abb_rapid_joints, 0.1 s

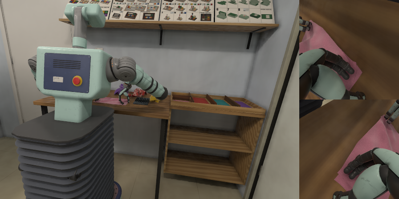R joints 50 47 -40 121 106 -111 16, 401 -137 822, 0 -34 -94, 3 94 -34, 35, tips 12 16 104, 18 64 106, 3 63 105. L joints 44 45 -37 128 93 -111 7, 408 132 822, 27 32 -91, 2 94 34, 35, tips 13 -16 105, 18 -64 105, 3 -63 105. Torso joints 187. Base. Camera -650 -471 1158, 95 13 -27, 15 -99 6
T_ROB_R: MoveAbsJ [49.8,47.3,-40.0,120.6,106.4,-111.4,16.0], vmax, fine, tool0;
T_ROB_R: g_MoveTo 35.1;
T_ROB_R: Set_thumb [12.5,15.8,104.2];
T_ROB_R: Set_index [17.8,63.9,105.9];
T_ROB_R: Set_middle [3.2,63.1,105.3];
T_ROB_L: MoveAbsJ [44.0,45.2,-37.0,128.2,92.6,-110.7,6.9], vmax, fine, tool0;
T_ROB_L: g_MoveTo 35.3;
T_ROB_L: Set_thumb [12.5,-15.6,104.6];
T_ROB_L: Set_index [17.7,-63.8,105.3];
T_ROB_L: Set_middle [3.2,-63.0,105.0];
Set_torso [187.1];
Set_base [0.0,0.0,0.0];

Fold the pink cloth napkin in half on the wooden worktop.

T_ROB_R: MoveAbsJ [49.5,47.6,-39.9,120.5,106.3,-111.3,15.5], vmax, fine, tool0;
T_ROB_R: g_MoveTo 35.0;
T_ROB_R: Set_thumb [12.6,16.1,104.3];
T_ROB_R: Set_index [17.8,63.9,106.1];
T_ROB_R: Set_middle [3.3,62.5,105.3];
T_ROB_L: MoveAbsJ [43.6,45.7,-36.6,128.2,92.8,-110.5,6.3], vmax, fine, tool0;
T_ROB_L: g_MoveTo 35.2;
T_ROB_L: Set_thumb [12.6,-16.0,104.6];
T_ROB_L: Set_index [17.8,-63.5,105.3];
T_ROB_L: Set_middle [3.2,-62.8,105.1];
Set_base [0.1,0.0,0.0];
